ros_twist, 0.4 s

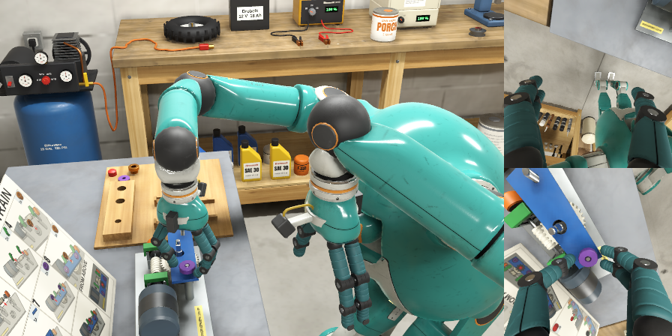R 515 2 95, 0 0 -100, -74 68 1, 36, tips 0 -27 145, 12 26 146, -12 26 146. L 394 266 228, 0 0 -100, 0 -100 0, 126, tips 0 75 145, 12 -74 147, -12 -74 147. Base. Camera 716 741 742, -35 -79 -51, -91 41 -1

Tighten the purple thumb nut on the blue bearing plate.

right_twist: {linear: {x: -0.001, y: -0.001, z: 0.000}, angular: {x: 0.00, y: 0.00, z: 2.23}}
right_gripper: {position: 0.036}
right_thumb: {thumb_x: 0.000, thumb_y: 0.000, thumb_z: 0.000}
right_index: {index_x: 0.000, index_y: 0.000, index_z: 0.000}
right_middle: {middle_x: 0.000, middle_y: 0.000, middle_z: 0.000}
left_twist: {linear: {x: 0.000, y: 0.000, z: 0.000}, angular: {x: 0.00, y: 0.00, z: 0.00}}
left_gripper: {position: 0.126}
left_thumb: {thumb_x: 0.000, thumb_y: 0.000, thumb_z: 0.000}
left_index: {index_x: 0.000, index_y: 0.000, index_z: 0.000}
left_middle: {middle_x: 0.000, middle_y: 0.000, middle_z: 0.000}
cmd_vel: {linear: {x: 0.000, y: 0.000}, angular: {z: 0.000}}
